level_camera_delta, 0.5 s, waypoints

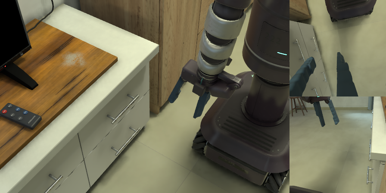R 150 958 806, -9 99 7, 82 12 -57, 77. Camera 1520, -1 74 67, 100 1 0

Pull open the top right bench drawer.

R401564572520500530472
